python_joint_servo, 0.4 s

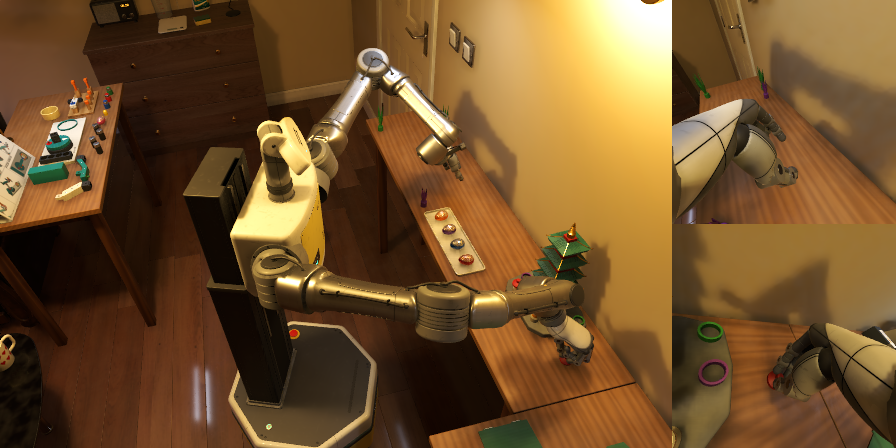R joints 97 38 -108 63 -103 54 -102, 796 -157 806, 0 0 -100, 93 -37 0, 3, tips 17 40 134, 26 59 135, 6 58 135, -11 43 69. L joints 101 93 -110 122 -124 87 -18, 523 489 887, 50 7 -87, 15 -99 0, 28, tips 14 -21 134, 17 -84 136, 6 -47 80, -11 -44 71. Torso joints 584. Base. Camera 424 -972 1995, -17 71 -68, 98 16 -8
right.servo_j([1.689, 0.665, -1.886, 1.105, -1.792, 0.935, -1.781])
right.gripper.move(0.003)
right.move_thumb(0.017, 0.040, 0.134)
right.move_index(0.026, 0.059, 0.135)
right.move_middle(0.006, 0.058, 0.135)
right.move_ring(-0.011, 0.043, 0.069)
left.servo_j([1.767, 1.618, -1.928, 2.129, -2.158, 1.514, -0.321])
left.gripper.move(0.028)
left.move_thumb(0.014, -0.021, 0.134)
left.move_index(0.017, -0.084, 0.136)
left.move_middle(0.006, -0.047, 0.080)
left.move_ring(-0.011, -0.044, 0.071)
torso.move(0.584)
base.move(0.000, 0.000, 0.000)

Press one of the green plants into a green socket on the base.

right.servo_j([1.771, 0.646, -1.878, 1.168, -1.770, 1.059, -1.668])
right.gripper.move(0.000)
right.move_thumb(0.017, 0.047, 0.133)
right.move_index(0.024, 0.052, 0.133)
right.move_middle(0.006, 0.054, 0.134)
right.move_ring(-0.011, 0.043, 0.064)
left.servo_j([1.711, 1.894, -1.952, 2.151, -2.266, 1.371, -0.502])
left.gripper.move(0.025)
left.move_thumb(0.015, -0.023, 0.134)
left.move_index(0.017, -0.079, 0.136)
